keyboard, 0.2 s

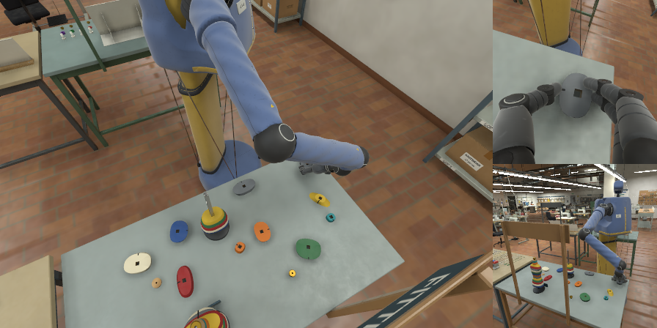R 305 1042 729, -34 73 59, 79 -12 61, 45, tips 0 -35 176, 15 24 175, -15 41 179. Base. Camera 1076, -1 82 57, 100 1 0

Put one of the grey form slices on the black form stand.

> a9 r23 s8 x15
